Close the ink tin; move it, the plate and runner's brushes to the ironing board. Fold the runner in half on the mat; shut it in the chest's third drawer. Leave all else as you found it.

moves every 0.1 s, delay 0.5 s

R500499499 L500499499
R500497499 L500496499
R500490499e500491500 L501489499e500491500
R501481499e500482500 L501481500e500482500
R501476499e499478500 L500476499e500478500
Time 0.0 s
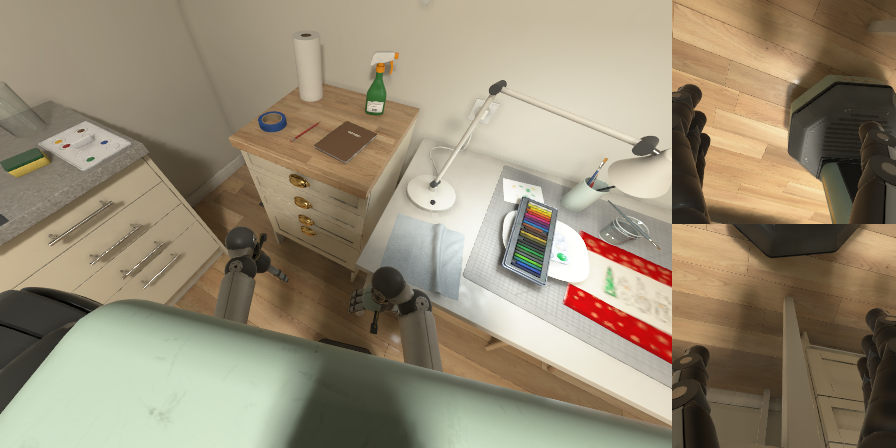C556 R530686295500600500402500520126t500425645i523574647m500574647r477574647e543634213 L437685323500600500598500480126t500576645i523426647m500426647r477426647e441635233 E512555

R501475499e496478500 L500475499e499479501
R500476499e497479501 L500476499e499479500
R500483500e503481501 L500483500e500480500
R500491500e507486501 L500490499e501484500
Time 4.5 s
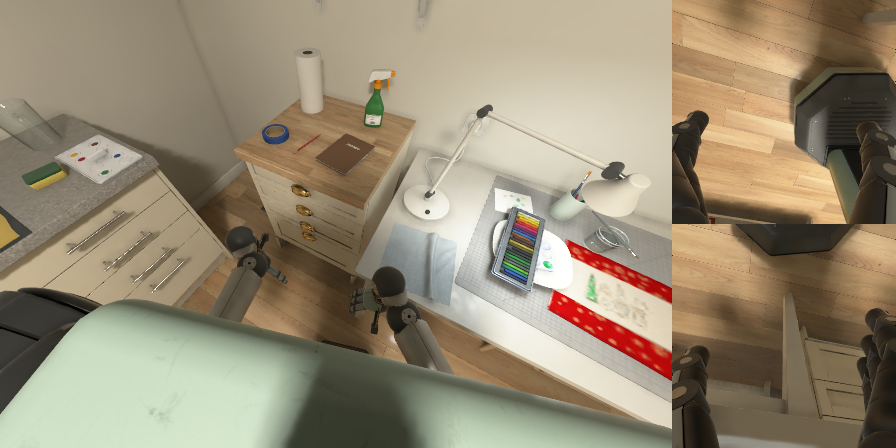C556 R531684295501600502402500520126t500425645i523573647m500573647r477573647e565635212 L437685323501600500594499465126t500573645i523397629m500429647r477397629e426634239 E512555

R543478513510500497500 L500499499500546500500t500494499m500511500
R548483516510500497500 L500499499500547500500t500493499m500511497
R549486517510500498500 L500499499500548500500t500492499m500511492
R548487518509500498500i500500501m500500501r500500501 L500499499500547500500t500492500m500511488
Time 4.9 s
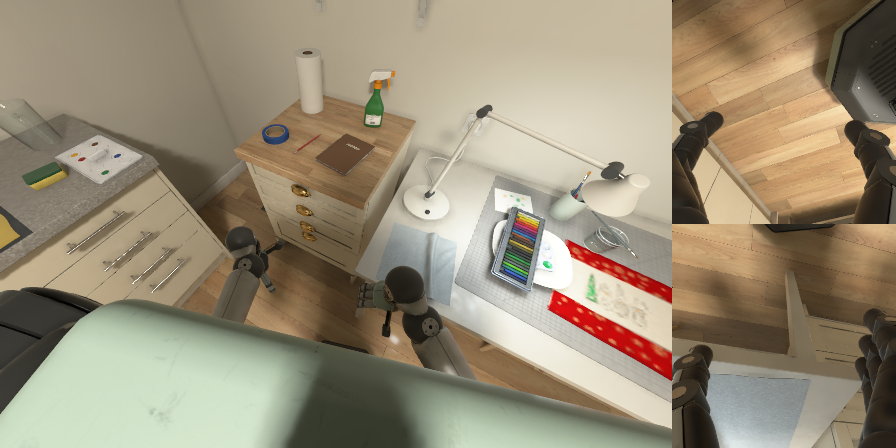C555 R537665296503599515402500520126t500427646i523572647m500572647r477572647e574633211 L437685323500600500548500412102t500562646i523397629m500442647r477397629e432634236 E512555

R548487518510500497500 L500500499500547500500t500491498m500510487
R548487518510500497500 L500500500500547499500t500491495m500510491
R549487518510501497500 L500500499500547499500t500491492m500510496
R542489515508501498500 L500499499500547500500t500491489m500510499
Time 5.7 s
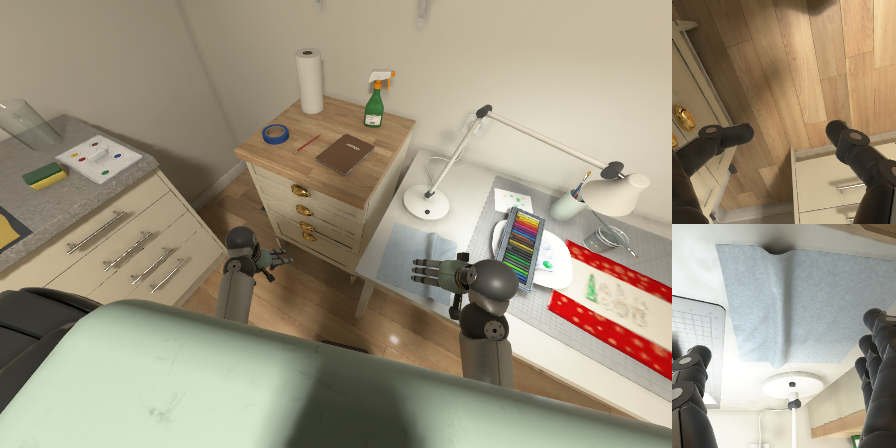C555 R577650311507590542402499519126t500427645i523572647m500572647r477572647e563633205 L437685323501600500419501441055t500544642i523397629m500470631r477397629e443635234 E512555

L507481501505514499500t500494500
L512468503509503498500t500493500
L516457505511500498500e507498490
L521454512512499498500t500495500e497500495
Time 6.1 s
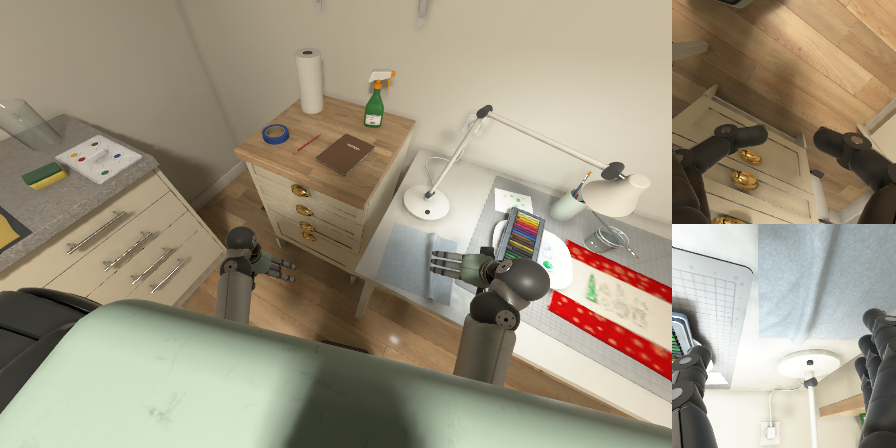C556 R589647315509587549402500519126t500427645i523572647m500572647r477572647e548635214 L437685323500600500400500508033t500531629i523397629m500480631r477397629e447635234 E512555

L524458518512499498500t500496500e495502504
L527464527511500498500t500500499i500501501m500503498r500501501e495503515
L529472533510500498500t500501500i500501500m500500499r500501500e494504524
L526479531508500498500t500499500m500499500e495503524
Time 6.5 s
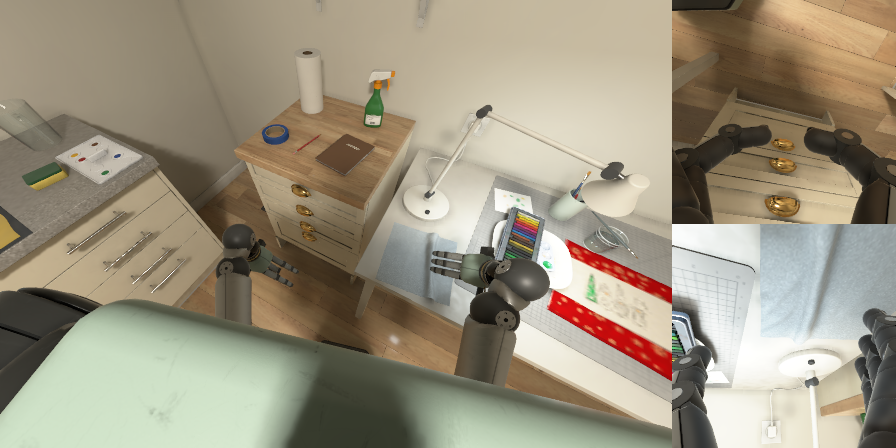C556 R589647315510587549402500519126t500427645i523572647m500572647r477572647e549635214 L441675325502600509404500529023t500524629i523397629m500483631r477397629e453634233 E512555

L519485523506500498500t500498500i500499499r500499499e497502519
L511491513i500498498r500498498
L504496504
Li500496496r500496496
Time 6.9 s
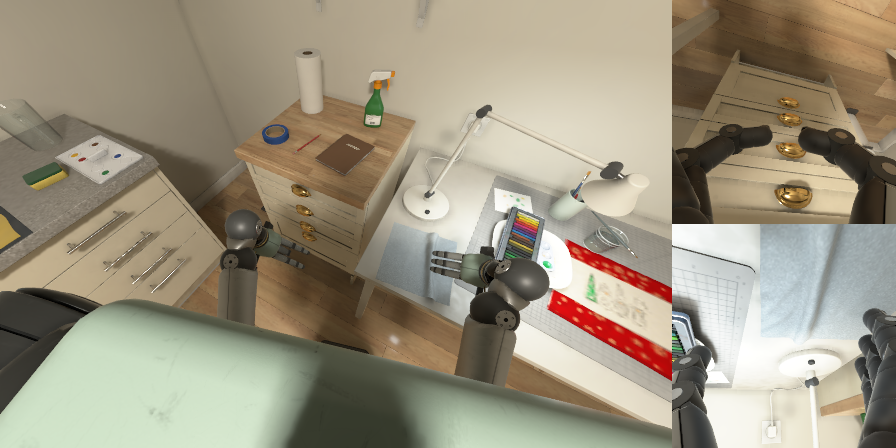C555 R589647315510587549402500519126t500427645i523572647m500572647r477572647e549635214 L452657335505596526404497528019t500521629i523397629m500484630r477397629e451634234 E512555

Li500496496r500496496
L500500499
hold
hold
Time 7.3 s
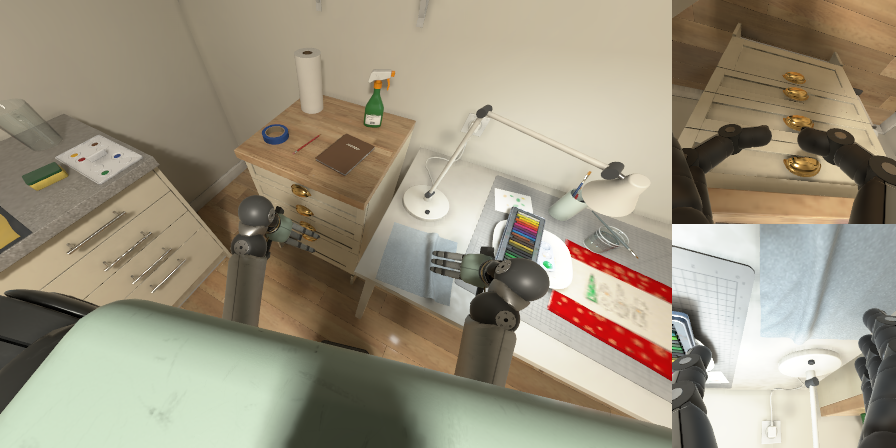C556 R589647315510587549402500519126t500427645i523572647m500572647r477572647e549635213 L459652344506594533404497528019t500520629i523401632m500483630r477401632e449635243 E512555

R500499499
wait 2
E496500
E480501
E460502
E449503
E459502
hold
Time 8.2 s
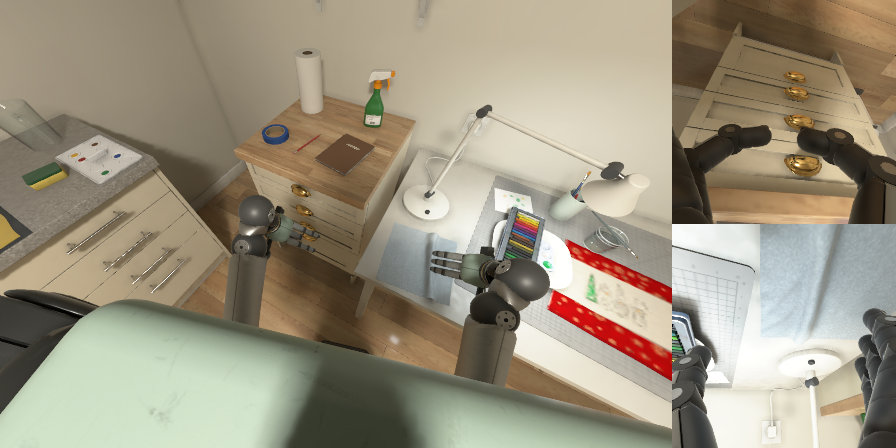C556 R589647315510587549402500519126t500427645i523572647m500572647r477572647e549635214 L459652344506594533404497528019t500519629i523401632m500483630r477401632e449635243 E512555

hold
hold
hold
hold
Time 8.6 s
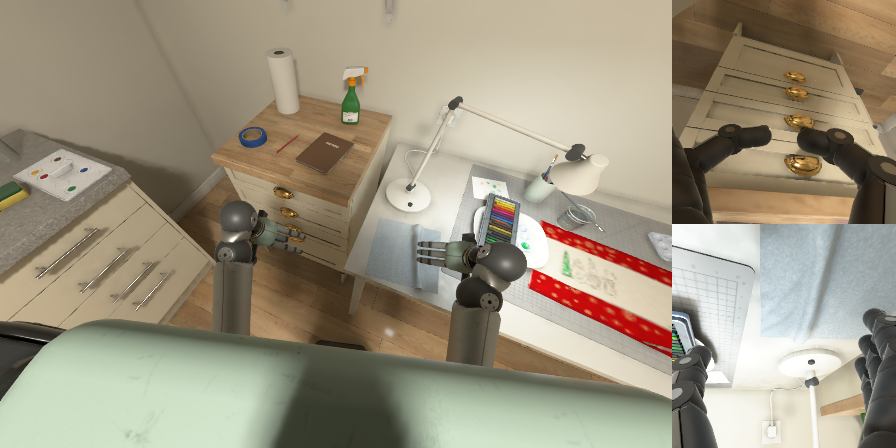C556 R577647326503587550400500507126t500427645i523572647m500572647r477572647e551634220 L445652338502594533401497515019t500519629i523401632m500483630r477401632e448635236 E505556

hold
hold
B500497499
R500499499 B501490497
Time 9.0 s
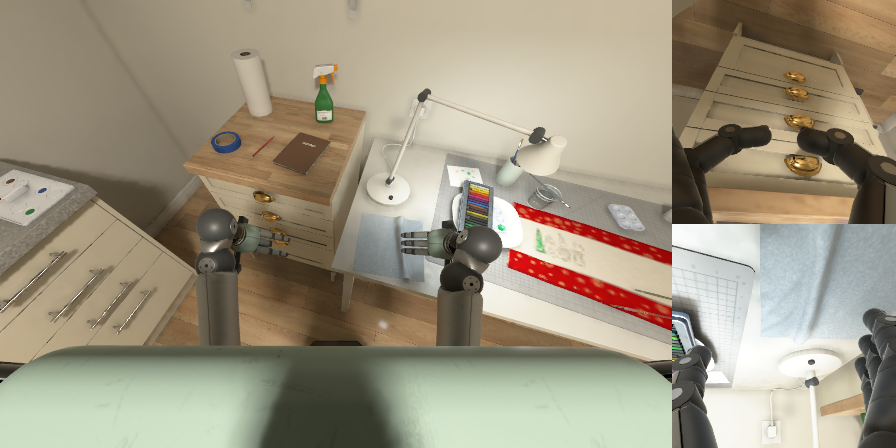C556 R569647332499587550400500498126t500427645i523572647m500572647r477572647e551634224 L436652333499594533400497507019t500519629i523401632m500483630r477401632e448635232 E500556

B502482494
B503474491
B504466489
R502500499 B504459487
B505453484
B505447482
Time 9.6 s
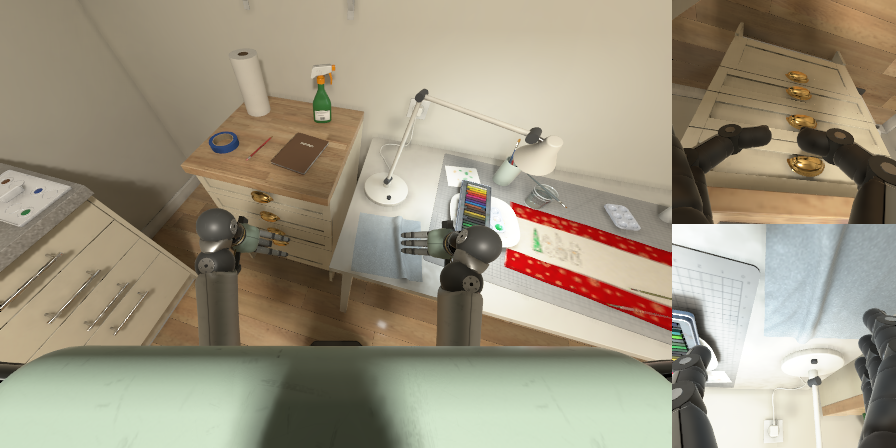C556 R570646332500587550400500499126t500427645i523572647m500572647r477572647e552634224 L437652333500594534400497507019t500519629i523401632m500483630r477401632e448635232 E500556

B505442481
B506438479
B506434478
B506431477
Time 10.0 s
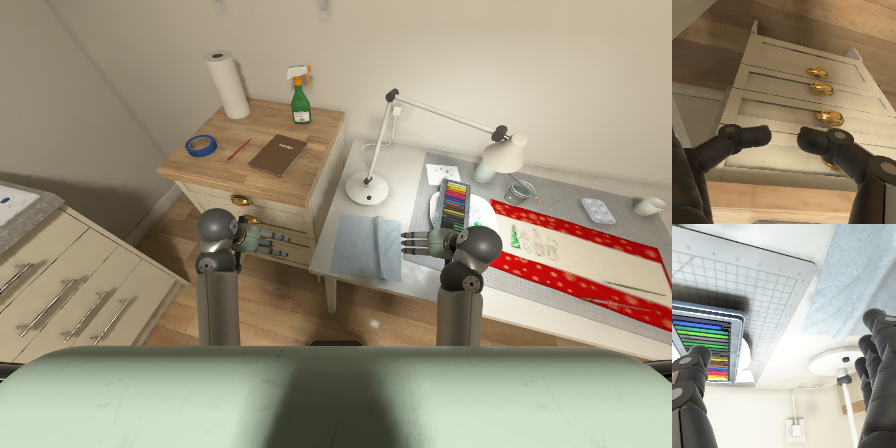C556 R569647332499587550400500499126t500427645i523572647m500572647r477572647e549634224 L437652333500594533400497507019t500519629i523401632m500483630r477401632e446635232 E500556

B506429476
B507428476
B507429476
B507430477
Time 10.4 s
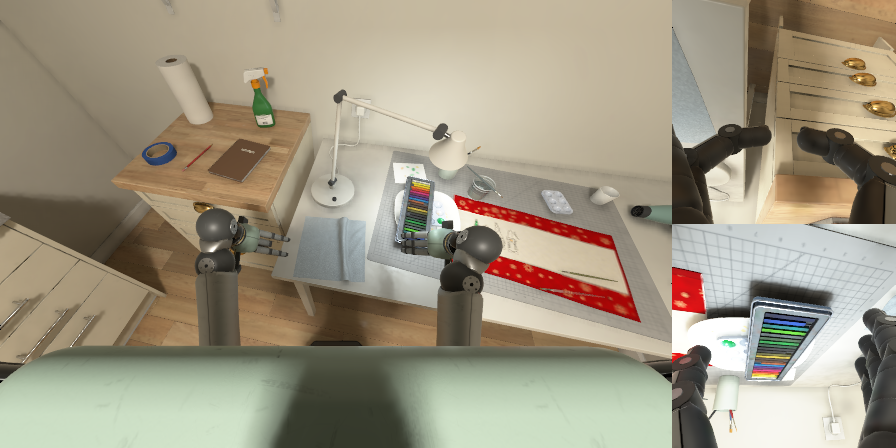C556 R569647332499587550400500498126t500427645i523572647m500572647r477572647e548634224 L437652333500594534400497507019t500519629i523401632m500483630r477401632e445635231 E500556

B506432477
B506437479
B506440480
B505446482
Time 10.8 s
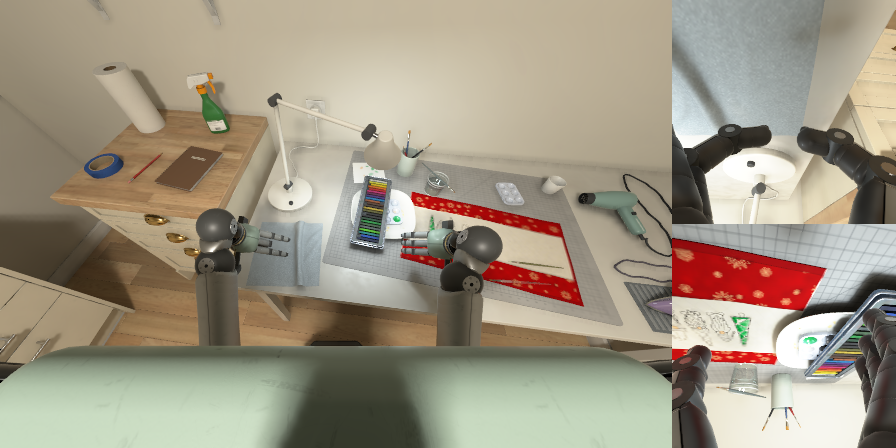C556 R569647332499587550400500498126t500427645i523572647m500572647r477572647e547634224 L436652333499594533400497507019t500519629i523401632m500483630r477401632e444635231 E500556

B505450483
B504457486
B504464488
B503471490
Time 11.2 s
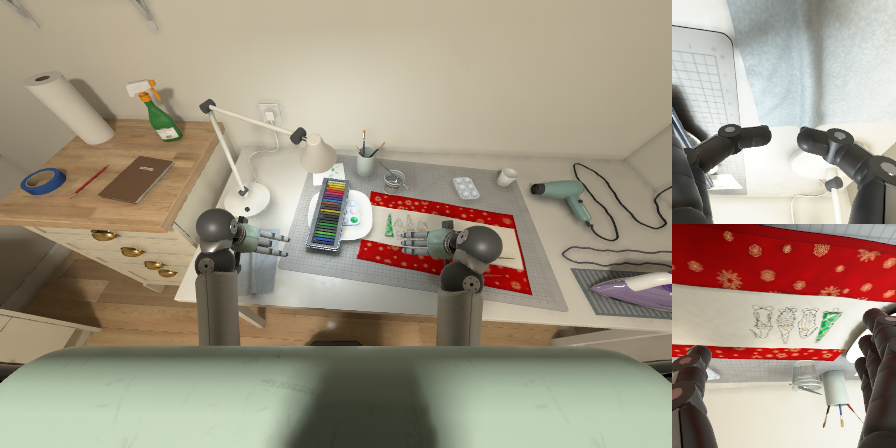C556 R569647332499587550400500498126t500427645i523572647m500572647r477572647e547634224 L436652333499594533400497507019t500519629i523401632m500483630r477401632e444635231 E500556

B502478493
B501487496
hold
hold
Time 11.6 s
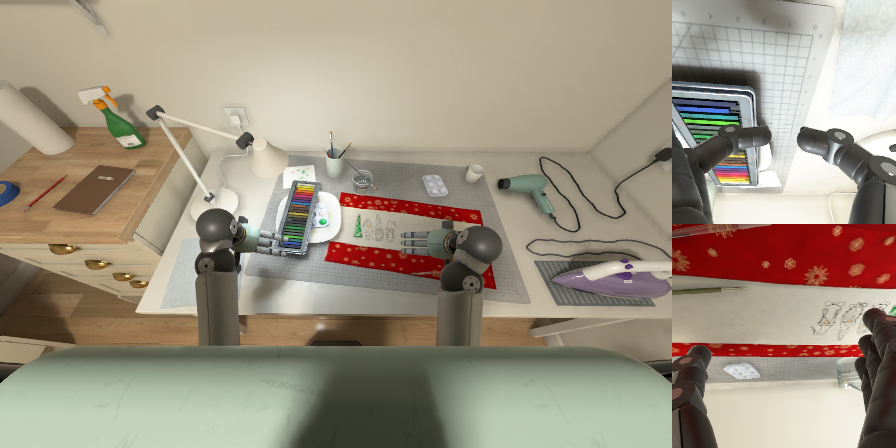C556 R569647332499587550400500498126t500427645i523572647m500572647r477572647e548634224 L436652333499594533400497507019t500519629i523401632m500483630r477401632e445635232 E500556

hold
hold
hold
hold
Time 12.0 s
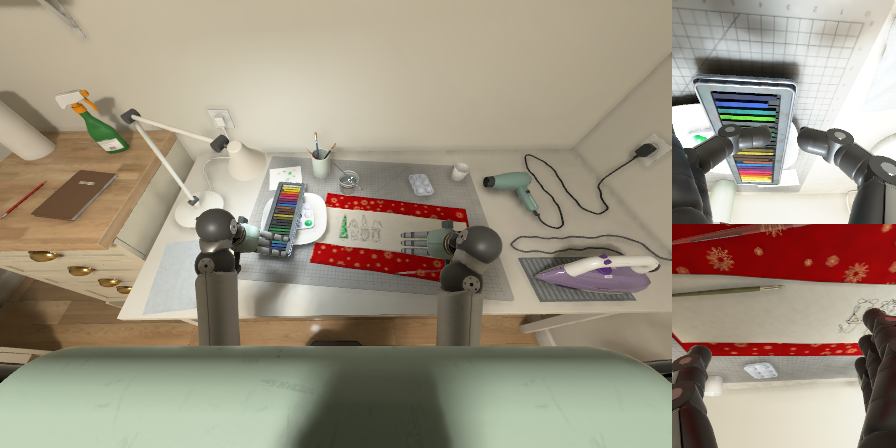C556 R569647332499587550400500498126t500427645i523572647m500572647r477572647e550634224 L436652333499594533400497507019t500519629i523401632m500483630r477401632e446635232 E500556

L509502505
L519504512501500499500
L530507520
L539509526502500499500
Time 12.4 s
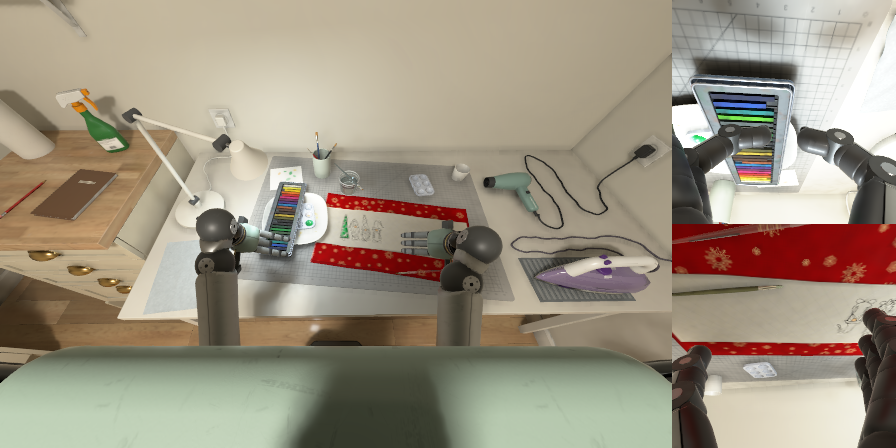C556 R569647332499587550400500498126t500427645i523572647m500572647r477572647e552634224 L437652333499594533400497507019t500519629i523401632m500483630r477401632e448635232 E500556

L543510528502500499500
L543509529502500498500
L537508531500501498500
L530508532497501498500
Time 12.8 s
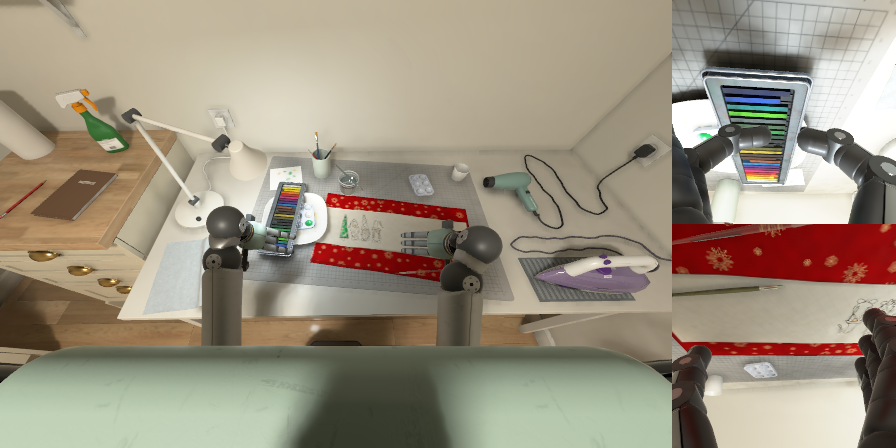C556 R569647332499587550400500498126t500427645i523572647m500572647r477572647e552634224 L442653337500594534400498507019t500519629i523401632m500483630r477401632e446635234 E500556

L517505531491500499500
L506503530485500500500
L499501529482500501500
L497500528483500501500
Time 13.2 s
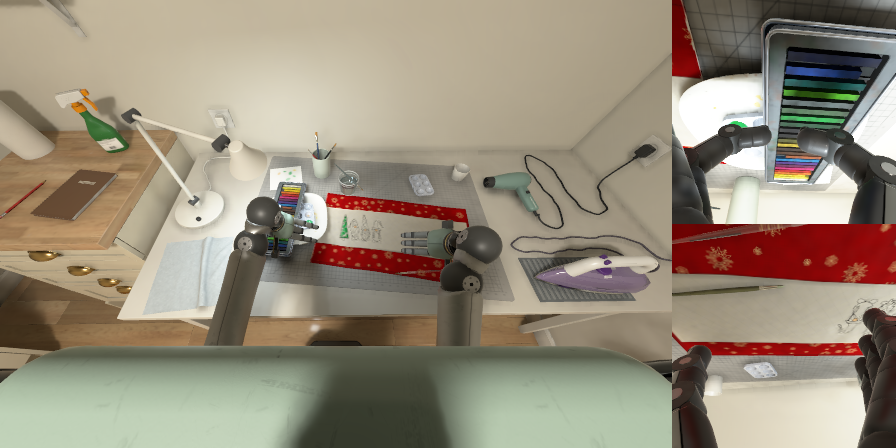C556 R569647332499587550400500498126t500427645i523572647m500572647r477572647e552634224 L460658349501593536400498507019t500519629i523401632m500483630r477401632e439635244 E500556

L496499523486500501500
L497500516490500501500
L498499507495500500500
L499498501
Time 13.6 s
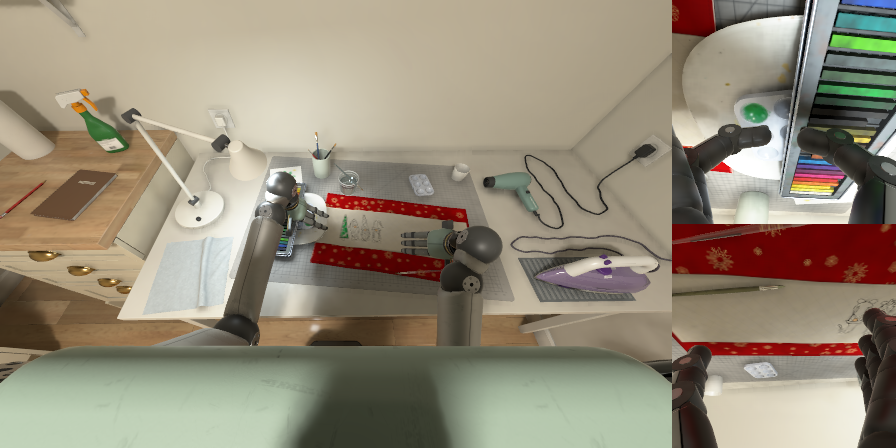C556 R569647332499587550400500498126t500427645i523572647m500572647r477572647e551634224 L465661363501598519400500507019t500519629i523401632m500483630r477401632e446630264 E500556

L500499499
hold
hold
L500503498
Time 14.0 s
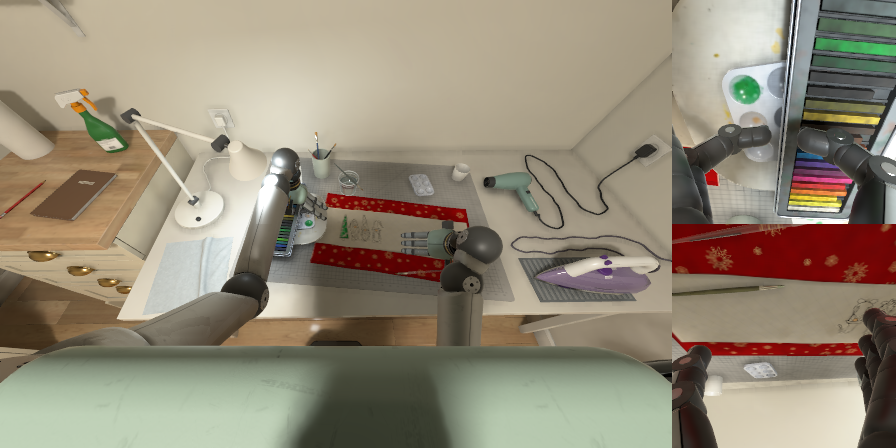C556 R569647331499587550400500498126t500427645i523572647m500572647r477572647e551634223 L464661371500600500400500507019t500519629i523401632m500483630r477401632e450620282 E500556

L500506497
L500508497
L500509497
L500509498
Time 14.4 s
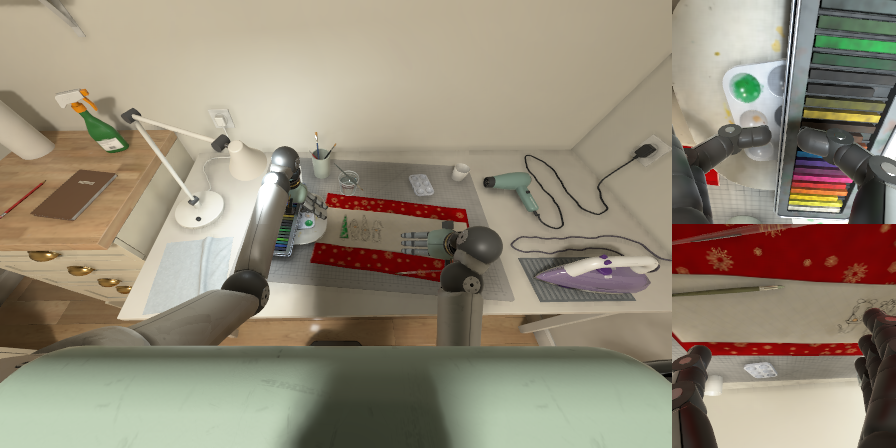C556 R569647332499587550400500498126t500427645i523572647m500572647r477572647e551634224 L464661372500600500400500507019t500519629i523401632m500483630r477401632e450620284 E500556

L500508499
L500505499
L500503499
hold
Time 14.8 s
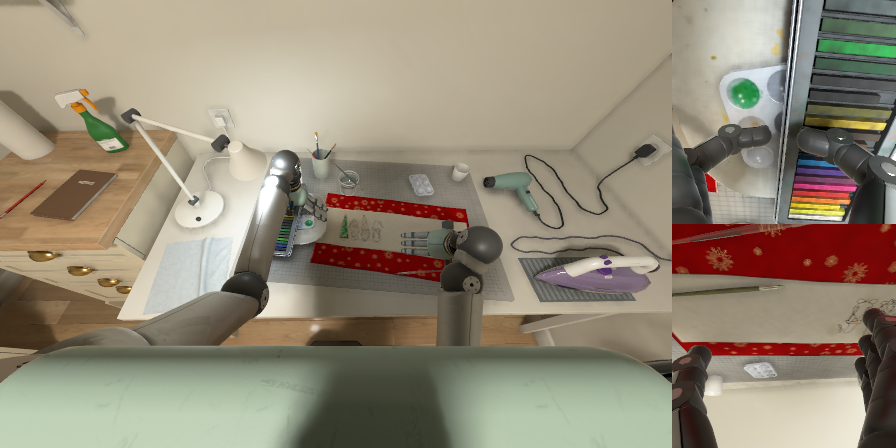C556 R569647332499587550400500498126t500427645i523572647m500572647r477572647e551634224 L464664371500600500400500507019t500519629i523401632m500483630r477401632e450620283 E500556

Lt500500501
hold
hold
Lt500498501i500496497m500503500r500496497
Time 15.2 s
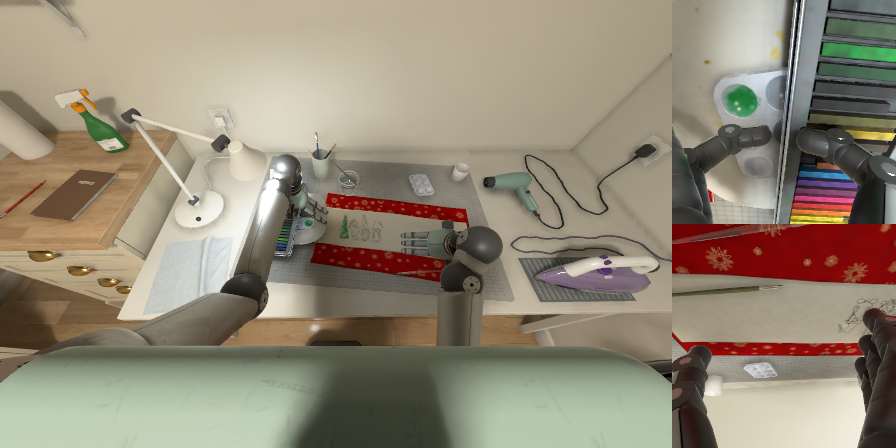C556 R569647332499587550400500498126t500427645i523572647m500572647r477572647e551634224 L464667371500600500400500507018t500519628i523401632m500483630r477401632e450621282 E500556

Lt500496501m500505500
hold
L501502499t500496501m500505500
Lm500505500
Lt500497501m500505500
Lt500497501m500505500
Lt500497501m500505500
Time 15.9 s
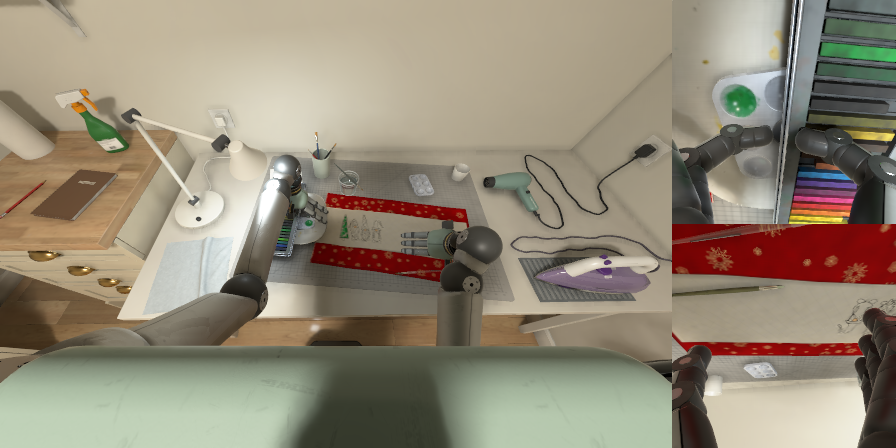C556 R569647332499587550400500498126t500427645i523572647m500572647r477572647e551634224 L464667371500600500400500507015t500518628i523399631m500485630r477399631e450621283 E500556

Lt500497501m500500501
Lt500497501m500499500
Lt500496501
hold
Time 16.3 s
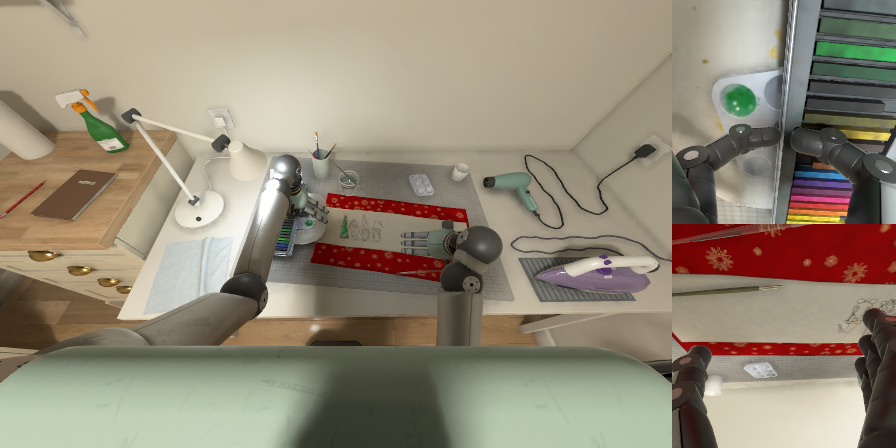C556 R569647332499587550400500498126t500427645i523572647m500572647r477572647e551634224 L464667371500600500400500507005t500514628i523397629m500491630r477397629e450621283 E500556

Lt500497501
Lt500501500m500503498
Lt500498498i500503503m500509495r500503503
Lt500495497i500506505m500513492r500506505
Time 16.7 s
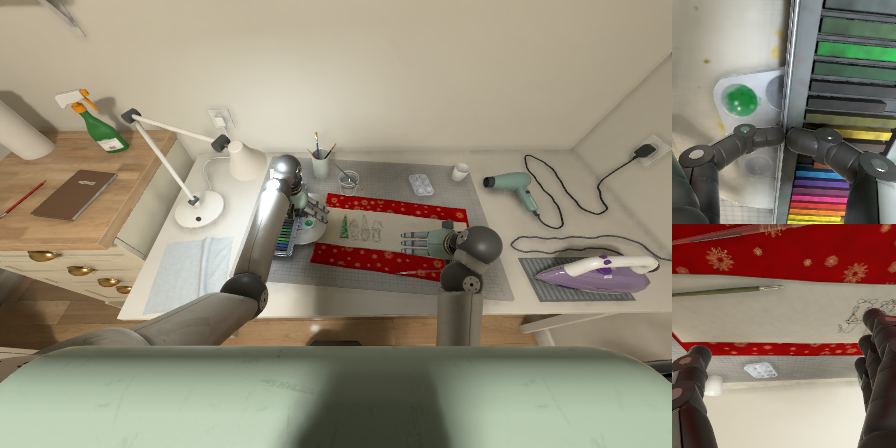C556 R569647332499587550400500498126t500427645i523572647m500572647r477572647e551634224 L464667371500600500400500507000t500511628i523397629m500493631r477397629e450621283 E500556

Lt500495498i500506505m500510494r500506505
Li500506505m500511494r500506505
Lt500494497i500506505m500512493r500506505
Li500506505r500506505
Lt500493496m500513492
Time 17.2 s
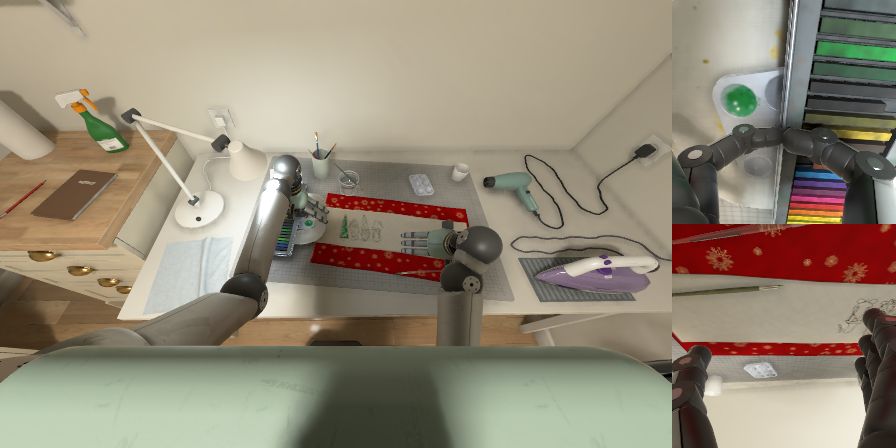C556 R569647332499587550400500498126t500427645i523572647m500572647r477572647e551634224 L464667371500600500400500507000t500508627i523398630m500493630r477398630e450621283 E500556

hold
Li500502501r500502501
hold
Li500503502r500503502
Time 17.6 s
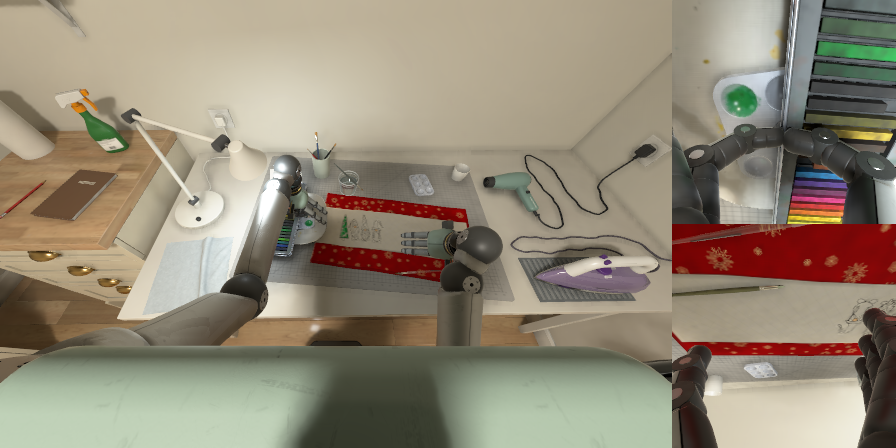C556 R569647332499587550400500498126t500427645i523572647m500572647r477572647e551634224 L464667371500600500400500507000t500508627i523405636m500493630r477405636e450621283 E500556

L500500498i500505503r500505503
L500499498
L500497499
L500494499
L499491499i500502501r500502501
L499489499t500492495m500514491
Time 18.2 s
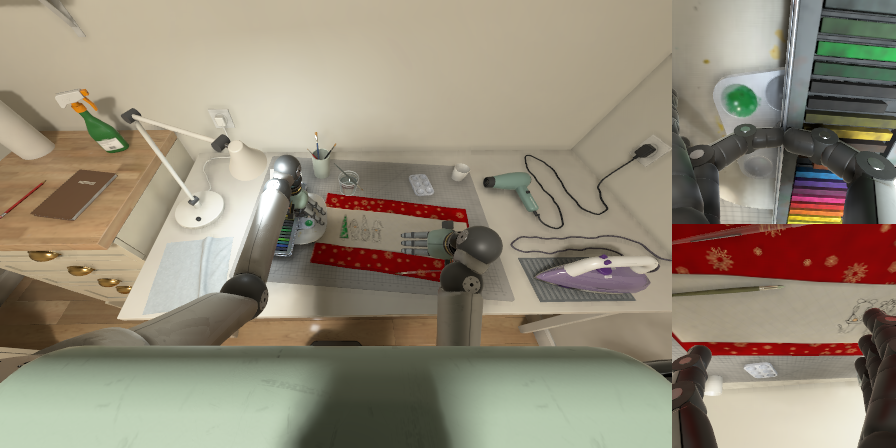C556 R569647332499587550400500498126t500427645i523572647m500572647r477572647e551634224 L464667371500600500400500507000t500508627i523412640m500493630r477412640e450621283 E500556

L499490499
Li500502501r500502501
hold
hold
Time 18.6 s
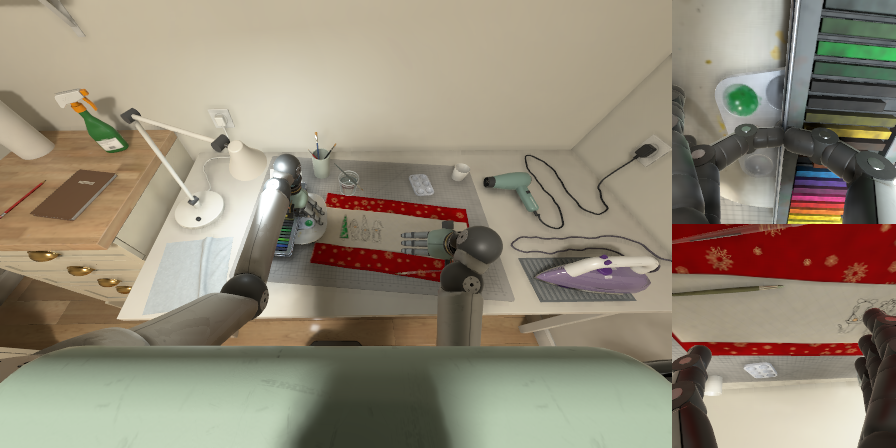C556 R569647332499587550400500498126t500427645i523572647m500572647r477572647e551634224 L464666371500600500400500507000t500508628i523415642m500494630r477415642e450621282 E500556

hold
L500498499
L500497499
hold
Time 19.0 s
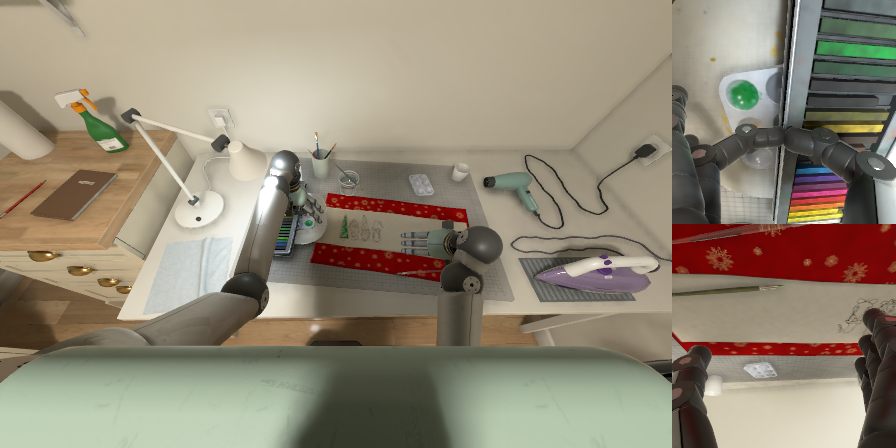C556 R569647332499587550400500498126t500427645i523572647m500572647r477572647e551634224 L464663371500600500400500507000t500509628i523418644m500494631r477418644e450621283 E500556

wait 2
L503499498
L507499498
L512499498
L516498498
L517499498
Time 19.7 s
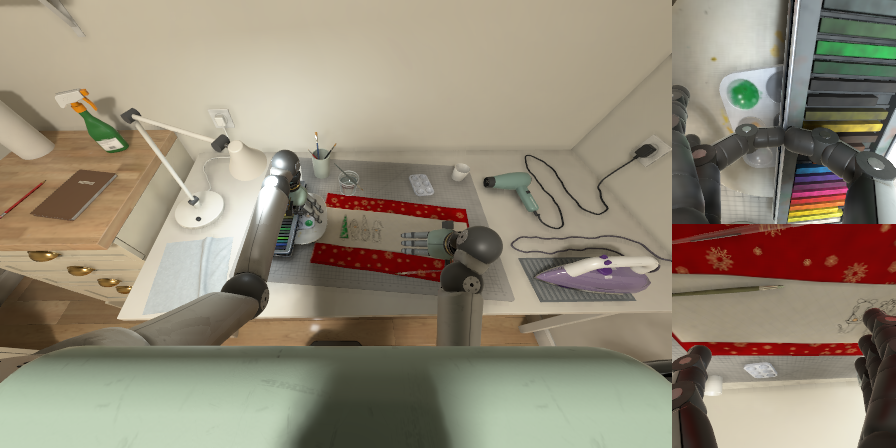C556 R569647332499587550400500498126t500427645i523572647m500572647r477572647e551634224 L464663371500600500400500507000t500509628i523418644m500494631r477418644e450620283 E500556

L515500498
L508502498
L503503499t500491494i500501500r500501500
hold
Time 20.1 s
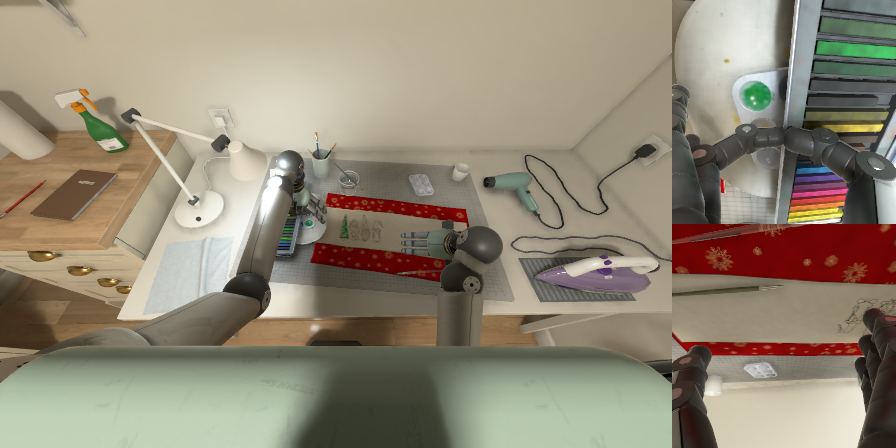C556 R569647332499587550400500498126t500427645i523572647m500572647r477572647e551634224 L468663370500600500400500507000t500509628i523418644m500494631r477418644e451620283 E500556

Li500501500r500501500
Li500503501r500503501
hold
L500501499t500493496m500511494
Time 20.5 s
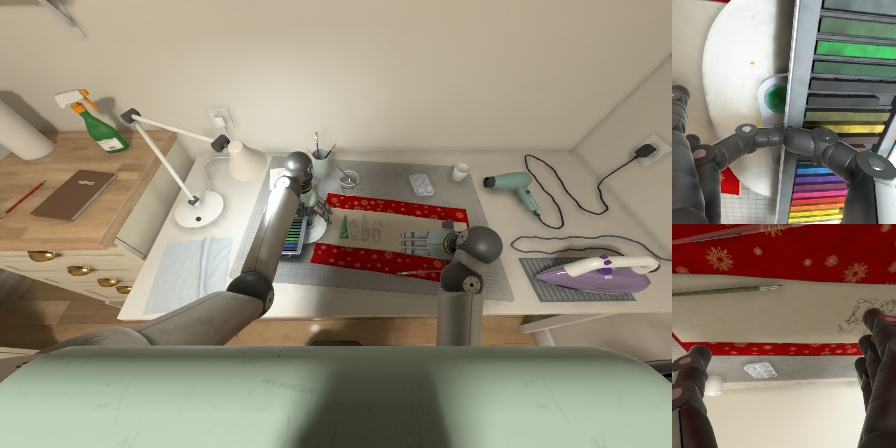C556 R569647332499587550400500498126t500427645i523572647m500572647r477572647e551634224 L473664370500600500400500507000t500509628i523418644m500494631r477418644e453620283 E500556

Lt500498499i500499500m500504498r500499500
Lt500501500i500498499m500499500r500498499
hold
Lt500504500i500488493m500495500r500488493
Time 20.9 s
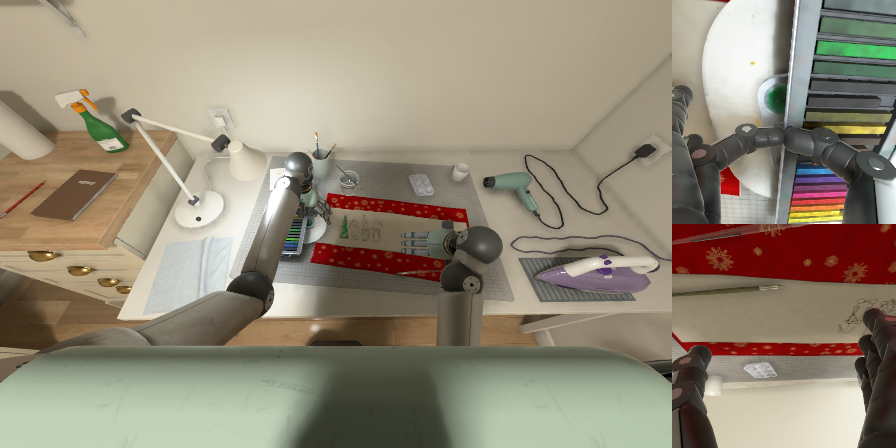C556 R569647332499587550400500498126t500427645i523572647m500572647r477572647e551634224 L473664370500600500400500507000t500508628i523421644m500494631r477421645e453620283 E500556

Lt500508501i500486492m500493499r500486492
Lt500514501i500487492m500490500r500487492
Lt500515502i500489492m500491500r500489492
Lt500513501i500490493r500490493
